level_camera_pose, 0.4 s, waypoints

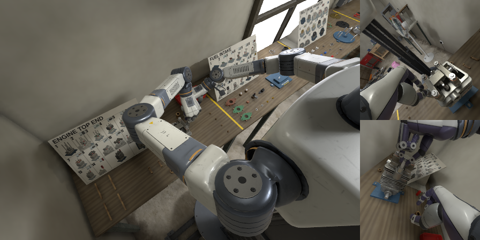R 63 803 600, -19 97 -15, -92 -23 -32, 16, tips 23 25 125, 21 67 126, 7 44 74, -10 40 66, -21 39 60. L 36 730 466, 1 100 0, -43 0 90, 0, tips 17 -36 125, 17 -56 126, 6 -45 63, -10 -43 56, -22 -42 51. Base. Camera 950, 0 84 54, 100 0 0
R516701400481597485408477468016t500500500i500500500m500500500r500500500l500500500 L509683367501600500457500590000t500500500i500500500m500500500r500500500l500500500 B500500500

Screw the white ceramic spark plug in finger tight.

R516701400481597485408477468015r500500499 L509683367500600500507500600000t498491497i501510497m500501501
